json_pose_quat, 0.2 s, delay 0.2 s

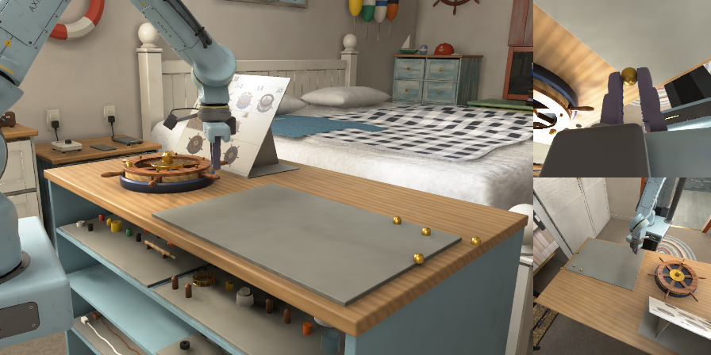R 525 135 107, 0 -1 -100, -31 -95 1, 15. Base. Camera 95 -767 332, 51 82 -25, 85 -53 1
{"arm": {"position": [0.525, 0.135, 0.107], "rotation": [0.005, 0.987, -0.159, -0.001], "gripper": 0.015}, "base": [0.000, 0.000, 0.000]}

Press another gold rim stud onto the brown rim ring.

{"arm": {"position": [0.491, 0.250, 0.105], "rotation": [0.005, 0.987, -0.163, -0.001], "gripper": 0.000}}
